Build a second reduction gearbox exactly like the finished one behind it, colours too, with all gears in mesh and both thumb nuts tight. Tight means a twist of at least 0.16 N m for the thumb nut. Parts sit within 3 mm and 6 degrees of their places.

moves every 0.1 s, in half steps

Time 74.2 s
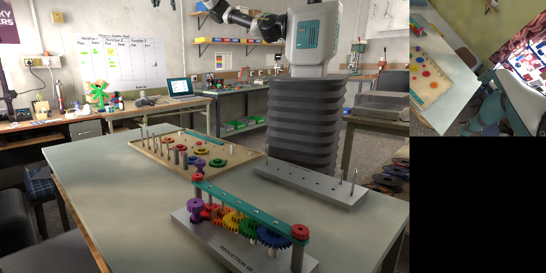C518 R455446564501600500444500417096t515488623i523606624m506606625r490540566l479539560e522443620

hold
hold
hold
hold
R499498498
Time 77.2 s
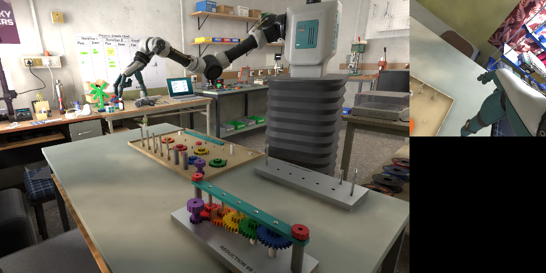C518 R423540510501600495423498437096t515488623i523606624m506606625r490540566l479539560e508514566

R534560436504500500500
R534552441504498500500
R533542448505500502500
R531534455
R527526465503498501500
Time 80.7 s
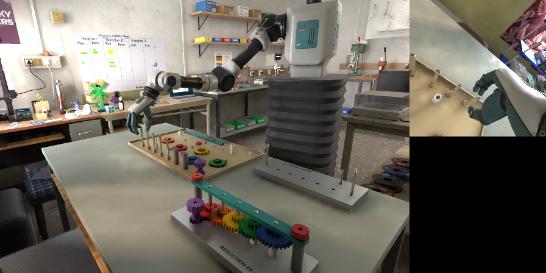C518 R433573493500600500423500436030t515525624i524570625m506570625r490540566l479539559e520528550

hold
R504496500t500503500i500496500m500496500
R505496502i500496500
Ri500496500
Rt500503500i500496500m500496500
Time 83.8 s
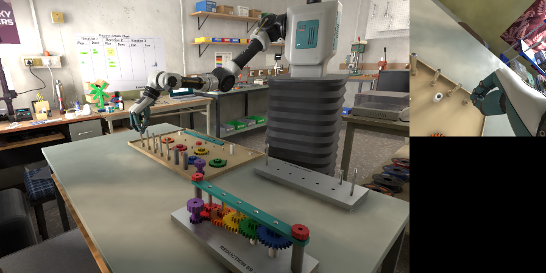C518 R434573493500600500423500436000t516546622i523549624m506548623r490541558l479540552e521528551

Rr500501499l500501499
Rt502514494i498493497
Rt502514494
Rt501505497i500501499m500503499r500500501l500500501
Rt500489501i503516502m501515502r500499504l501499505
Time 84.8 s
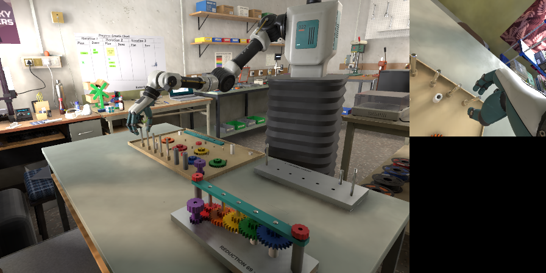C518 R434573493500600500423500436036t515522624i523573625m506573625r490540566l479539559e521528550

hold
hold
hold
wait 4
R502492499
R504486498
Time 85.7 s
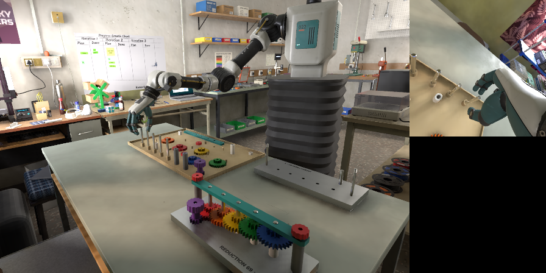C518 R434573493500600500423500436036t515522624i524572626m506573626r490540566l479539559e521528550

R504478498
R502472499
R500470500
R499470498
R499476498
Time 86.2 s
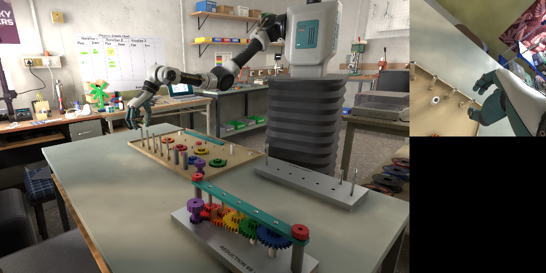C518 R433567492500600500423500436036t515522624i524572626m506573626r490540566l479539559e519527550

R502482499
hold
R503494501
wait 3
Rt500499500i500502500m500499499
Rt500492502i498510502m500490495
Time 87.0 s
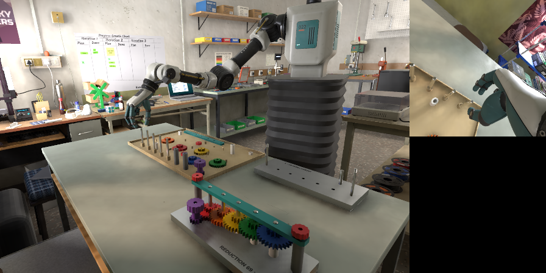C518 R433565492500600500423500436036t515522624i524573626m506572625r490540566l479539559e519526550

Rt500480502i496522501m499475477
Rt500472500i496528499m500475462
Rt500475497i494522496m500484461
Ri494512497m501495476
Rt500493498m501498490
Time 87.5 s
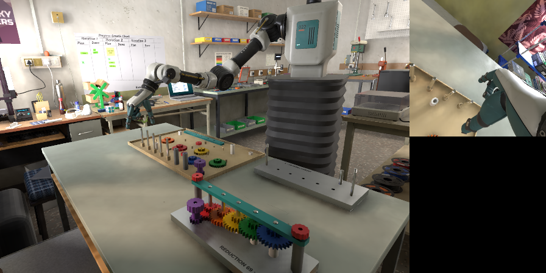C518 R433565492500600500423500436069t515490624i517604624m506544581r490540566l479539559e519526550

Rm500499494
hold
hold
hold
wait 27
R503500501t500508502i500492502
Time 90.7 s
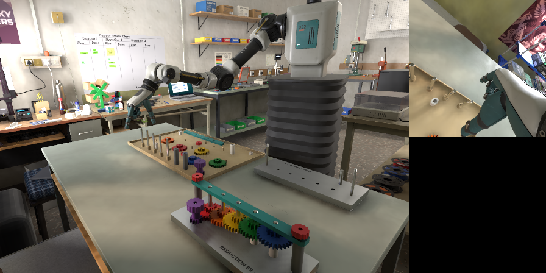C518 R433565492500600500423500436071t515488623i515605624m506543575r490540566l479539559e519526550

R503504503t500517502i500483502
R504510500t500516501i500484501
R504512500t500511500i500489500
R504514500t500508499i500490499
R505512502t500512500i500488500
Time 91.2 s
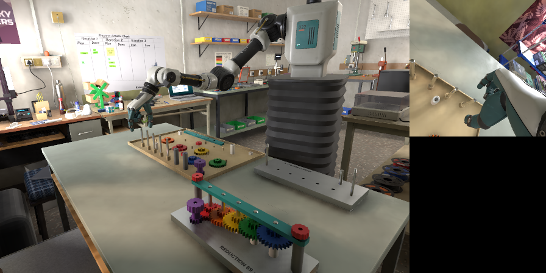C518 R433569493500600500423500436040t515508624i515583625m506543575r490540566l479539559e520527550

R507510501t500512500i500488500
R507508501t500511500i500488500
Rt500509500i500488500
R503498501t500509500i500495500
Rt500508500i500495500
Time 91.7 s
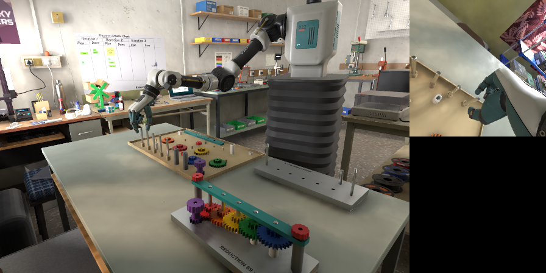C518 R434571493500600500423500436016t515524625i515568625m506543575r490540566l479539559e520528550

Rt501504499i501494499m500500499r500500499
Rt500503500i500497500m500501500r499500500
Rt500506498i500494498m500500499r500500499
Rt499501500i499501500m500501500r500500501
hold
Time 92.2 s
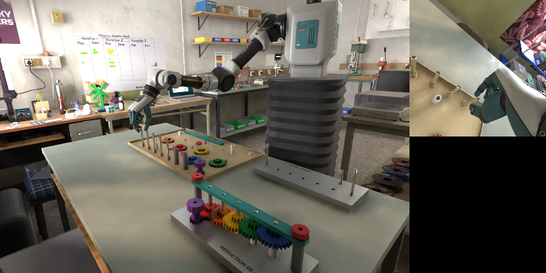C518 R434571493500600500423500436008t515530624i515563625m506544574r490540566l479539559e520528550

Rt500498501m500500501
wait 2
R502498499
hold
R504498498
hold
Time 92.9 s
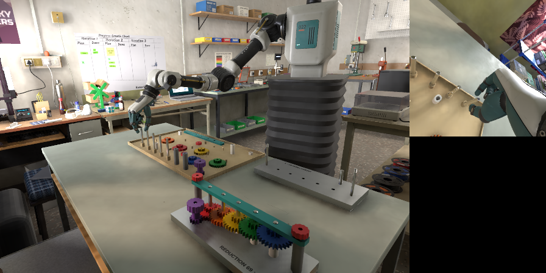C518 R434572492500600500423500436010t515529624i515565625m506543575r490540566l479539559e520528550

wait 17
R501496502
hold
R502494504
hold
hold
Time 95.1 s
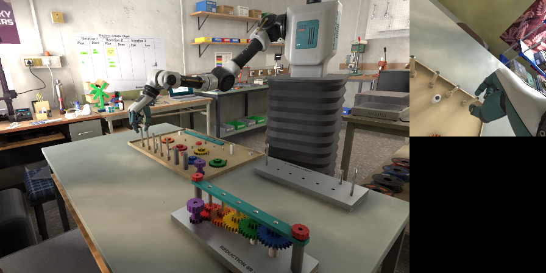C518 R433572493500600500423500436010t515529624i515565625m506543575r490540566l479539559e520528550

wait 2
Rt500505500i500496500
hold
Rt500505500
Rt500505500i501496500
Rt500504500i501496500
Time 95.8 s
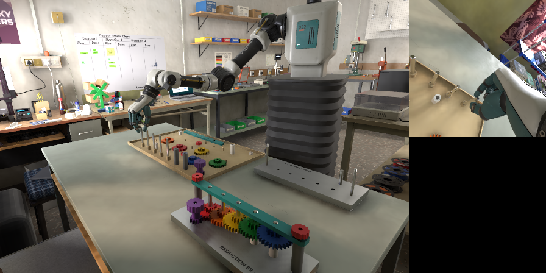C518 R433572493500600500423500436003t515534624i516561625m506543575r490540566l479539559e520528550

Rt500504500
Rt500504500i500496500
Rt500505500i500496500
Rt500505498i500495498m500500499r500500499
Rt501511495i502489495m500500497r500500497l500500498
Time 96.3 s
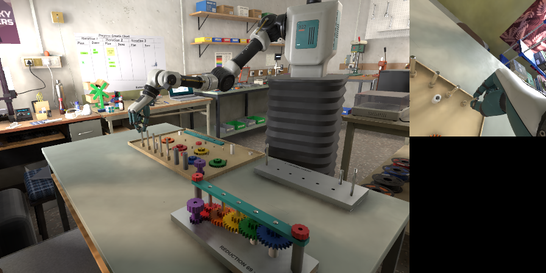C518 R433571493500600500423500436000t515538625i516557626m506543574r490540566l479539559e520528550

Rt502516493i503484493l501500497
Rm500500497r500500497
Rm500500497r500500497l501501497
Rt502513495i502488495m500500497r500500497
Rt501508498i501493498m500500497r500500497l500500498
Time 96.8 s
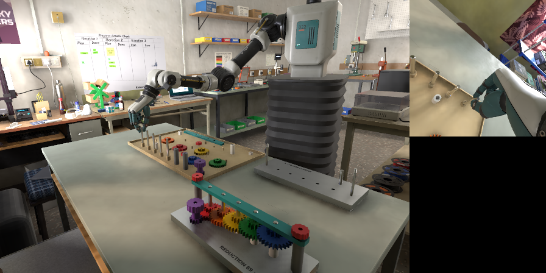C518 R433572493500600500423500436000t515539624i516556625m506544570r490540561l479540555e520528550

Rt501506498i501495498m500500497r500500497l500500498
Rm500500497l500500498
Rm500500497r500501498
Rm500500497l500501499
hold
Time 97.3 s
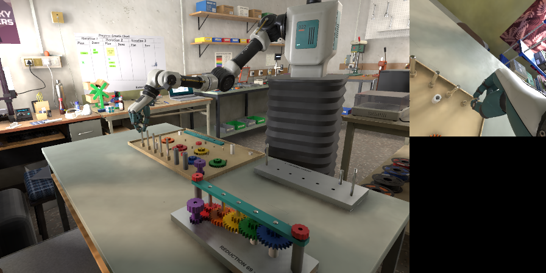C518 R433572493500600500423500436000t515538624i517557625m506544565r491541558l479540552e520528550

R504490500m500501498r499501499l500501499
R504484500
R503482501
R501482502r500502499
R503480501
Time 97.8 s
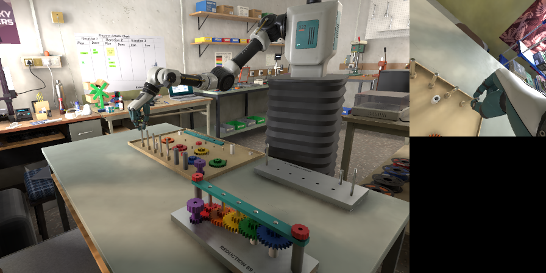C518 R433569493500600500423500436000t515538624i517557625m506545563r490542557l479541552e520527551

R503478501
R503480501
R503484501
R503484501
R503480501
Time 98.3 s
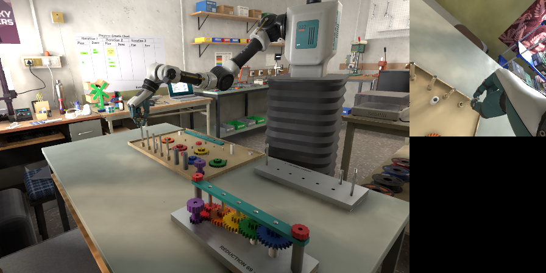C518 R433565493500600500423500436000t515539624i517557625m506545563r490543557l479541552e519527551

R504466500
R504454500
R504440500
R505428496
R515426485
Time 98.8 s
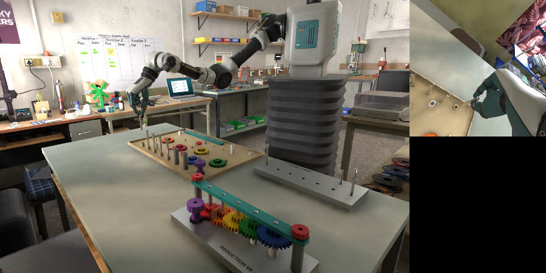C518 R434552492500600500423500436000t515539624i517557625m506545563r490543557l479541552e517525551

R530434473500502500500
R547458457502508499500
R560482445502514499500
R568494439500518500500t502507498i501493498
R570496439500520500500t501506498i500494498
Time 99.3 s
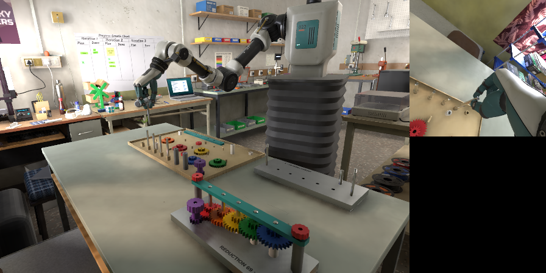C518 R447545480500600500417500444000t515539624i517557625m506545563r490543557l479541552e523527542

R566498440500520500500t502508498i501492498
R564500439500520500500t501506498i501494498
R563500442500518500500t501508498i501492498r500500499l500501499
R564498441500518500500t500506498i500493498
R565500443500520500500
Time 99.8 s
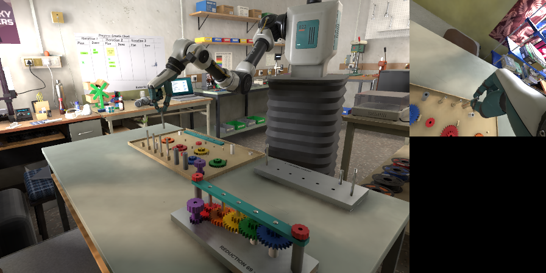C518 R462546464500600500409500459000t516539624i516557625m506545563r490543556l478542551e536530526

R569500441500520500500i501493498l500500501
R567498442500520500500r500500501
R563494444500518500500t501507498i501493497
R560494445500518500500t501506498
R554494447502516499500i501494498
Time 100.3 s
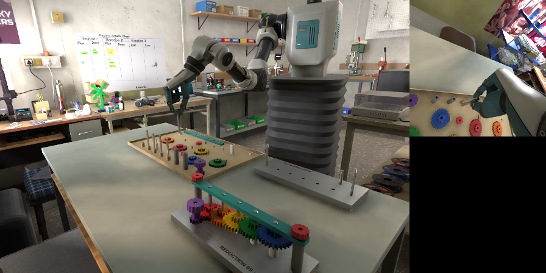C518 R478546450500600500403500475000t516538624i516556625m506545563r490543557l478542552e550527513

R545496458502514499500t500507498i501493498
R536498468500510500500i501494498
R528498478498508501500t500506498
R518496486
R510496494500502500500
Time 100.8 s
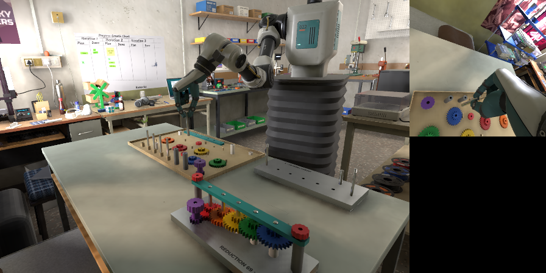C518 R485546443500600500402500482000t515538624i516557625m506545563r490543557l478542552e556524507

hold
hold
hold
B500501503
B499504513
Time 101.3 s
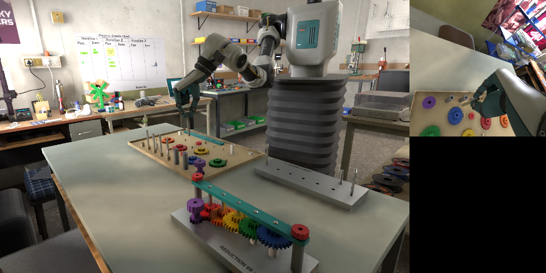C518 R486546442501600500402500482000t515538624i516557625m506545563r490543557l478542552e556524506

B497508527
B495512542
B493515553
B492518564
B491520571
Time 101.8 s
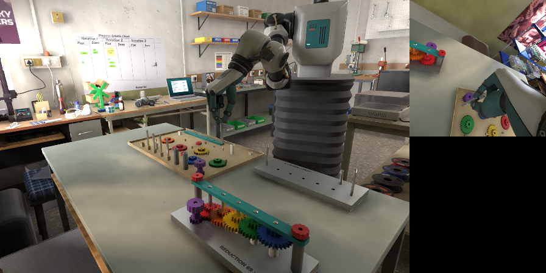C518 R515546418500600500407500464000t515538624i516557625m506545563r490543557l478542552e571524496

B490521574
B490521575
B491520571
B492519566
B493516558
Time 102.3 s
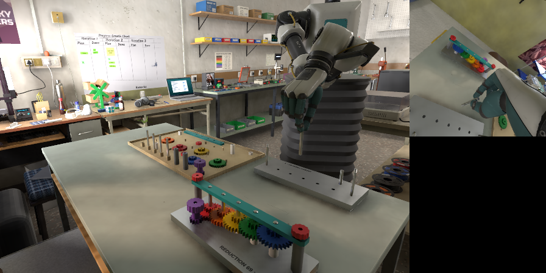C518 R563546394500600500419500441000t515538624i516556625m506545563r490543557l478542552e597524484

B494513548
B496510533
B498506519
hold
hold
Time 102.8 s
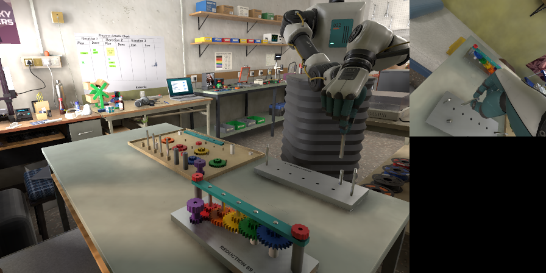C518 R580546389500600500424500435000t515538624i516556625m506545563r490543557l478542552e608524481

hold
hold
hold
hold
hold
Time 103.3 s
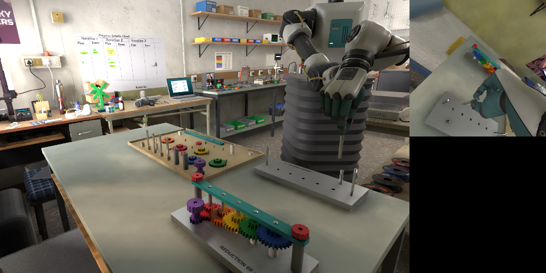C518 R580546389500600500424500435000t515538624i516556625m506545563r490543557l478542552e608524481

hold
R501496502
hold
hold
R503502503
R503510503
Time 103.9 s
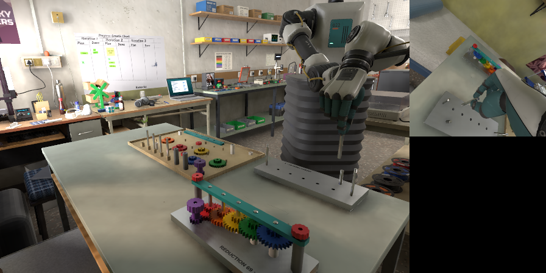C518 R580547389500600500424500435000t515538624i516556625m506545563r490543557l478542552e608524481

R504524505499500503500
R504534505497502503500
R505540507497502503500
R503538507497502503500
R502538506
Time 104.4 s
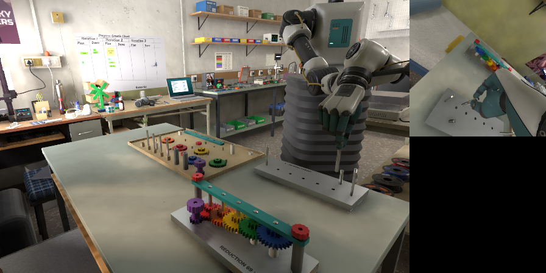C518 R580557390498600498423497436000t515538624i516556625m506545563r490543557l478542552e609528484

R502538504499500503500
R499538503
R502538504
R503526501
R502516499
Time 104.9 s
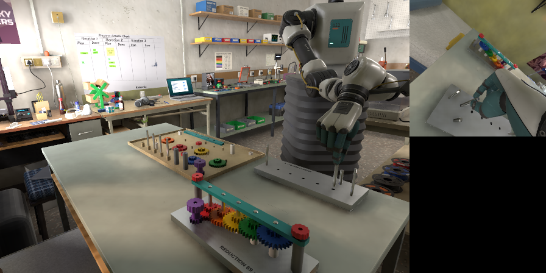C518 R580566390497600498424497436000t515538624i516556625m506545563r490543557l478542552e609530486

R502506499
hold
hold
hold
R502496504
hold
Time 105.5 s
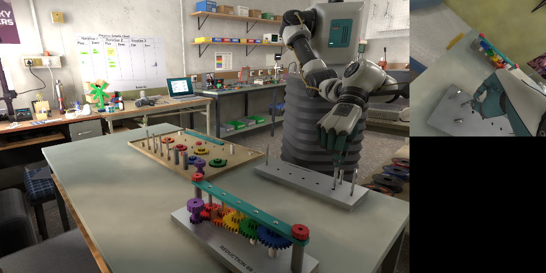C518 R580567390497600498424497436000t515538624i516556625m506545563r490543557l478542552e608530486

R500498504
R502500504
hold
R503500501
R501500502
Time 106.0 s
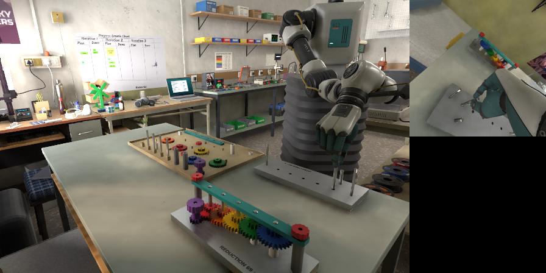C518 R580567390497600498424497436000t515538624i516556625m506545563r490543557l478542552e608530487

R501500502
R501500502
R503500503
R503502503
R503502503
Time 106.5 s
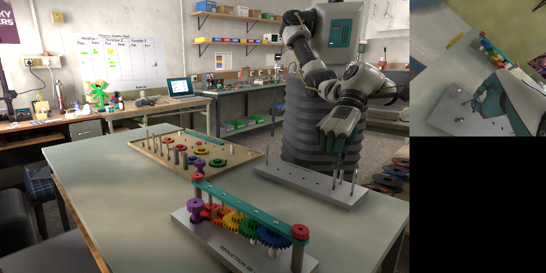C518 R580569390497600498424497436000t515538624i516556625m506545563r490543557l478542552e608531487

R503504501
R501504502
R501504502
R502502504
R502502504
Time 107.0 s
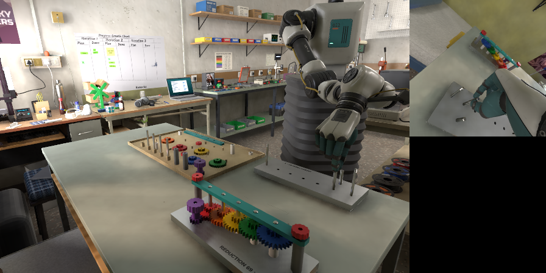C518 R580570391497600498424497436000t515538624i516556625m506545563r490543557l478542552e608531487

R502502504
R503502501
R503502501
hold
hold
Rt500508497i502491497
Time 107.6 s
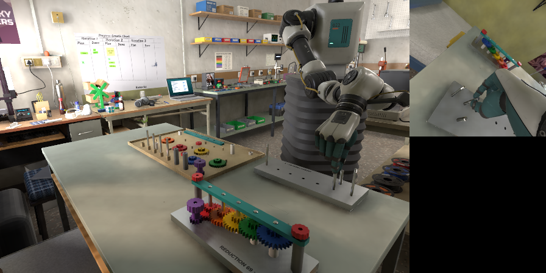C518 R580571391497600498424496436000t515538624i516556625m506545563r490543557l478542552e608531487

Rt500510496i502489496r500500499l500500499
R502498499t500512496i502488495
R502500499t501513496i502486495
Rt501515495i502485494
Rt501513495i502487495m500500499
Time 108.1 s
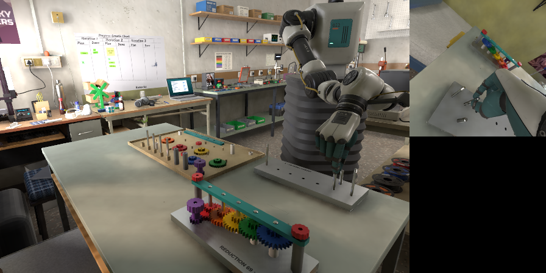C518 R580571390497600498424496436000t515539624i517556625m506545563r490543556l478542551e608531487

R503502503t501514495i502485494
Rt502514495
hold
R501496502
hold
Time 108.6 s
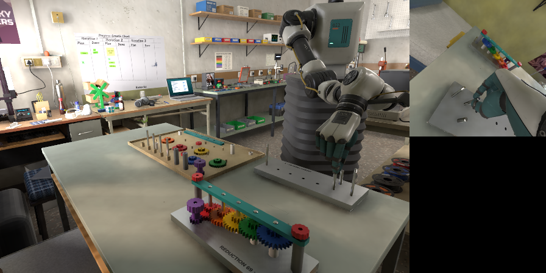C518 R580571390497600498424497436000t514539624i516556625m506545562r490543556l478542551e608531487

hold
hold
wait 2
Rt501508497i501492497
Rt500501500i500499500
Rt500498500i500502500
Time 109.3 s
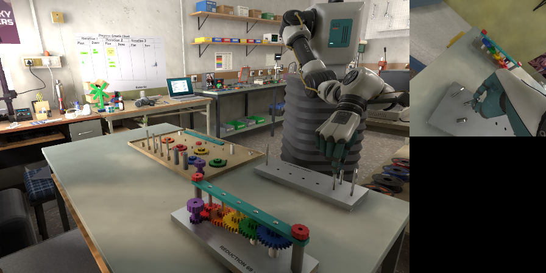C518 R580571390497600498424497436000t514538624i516557625m506545562r490543556l478542551e608531487

Rt500496500i499504500
Rt500490500i499509500m500500502r500499502l500499501
Rt501490500i499510500m500499505r500499504l501498504
Rt501493500i500506500m500497506l501497504
Ri500502500m500499507r500499506l501499505
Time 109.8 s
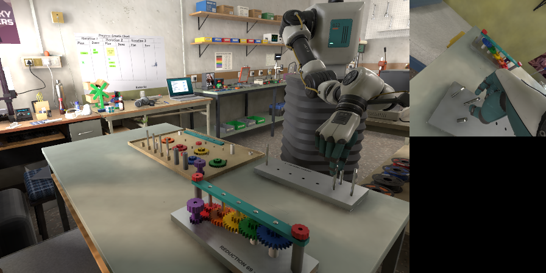C518 R580572390497600498424497436012t515528624i515567625m506543568r490542560l478539555e608531487

hold
Rm500501504r500499505l500500503
Rr500500502
Rm500500502r500500502l500500502
R503494501m500500502
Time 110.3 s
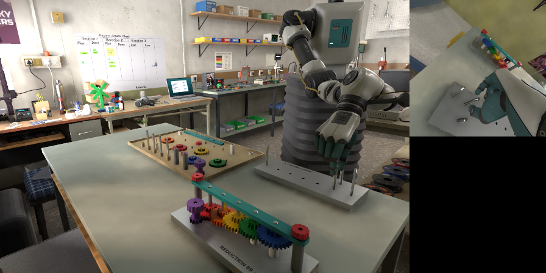C518 R580572390497600498424497436013t515527624i515567625m507543573r490541565l478539559e608531487

R503488501
R503476503
R502464506
R495454509500504500500
R485448515501512497500
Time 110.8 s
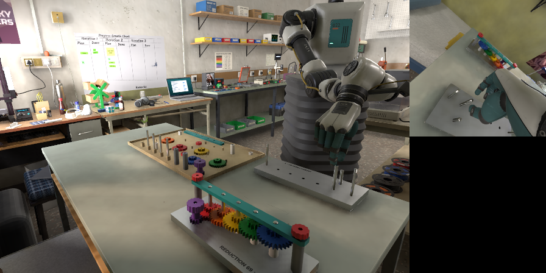C518 R579564391497600498422497437013t515527624i515567625m507543574r490541566l478539559e608530487

R472450520501518497500
R466466523501518497500
R467482520501516497500
R476490516501512497500
R487494512
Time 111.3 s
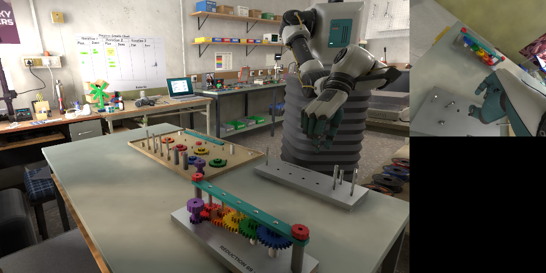C518 R571559396500600499415499448013t515527624i515567625m507543574r490541566l478539559e605530486

hold
hold
R503496501
hold
B500500499
B500500490
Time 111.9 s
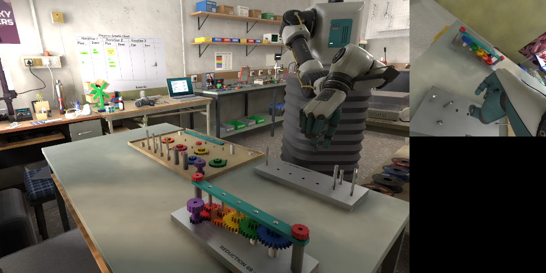C518 R571559396500600499414500448013t515527624i515567625m507543574r490541566l478539559e604530486

B500500474
B500500459
B500500455
B500500464
B500500482
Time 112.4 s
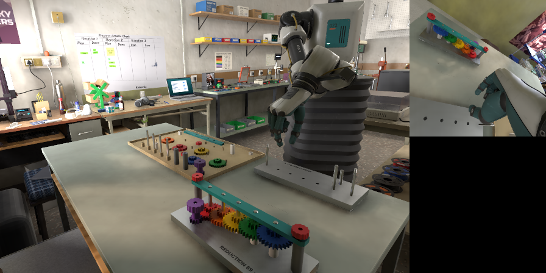C518 R552558407500600499408500460013t515527624i515567625m507543574r490541566l478539559e597530492

hold
hold
R503496501500502500500
hold
R501496502500500500500
hold
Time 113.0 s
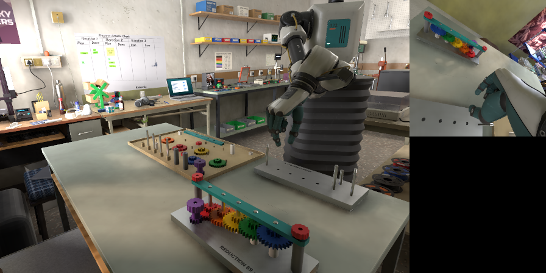C518 R552559407500600499408500460013t515527624i515567625m507543574r490541566l478539559e597530492

hold
R498496505
R492498512500502500500
R481498523
R471498534500504500500
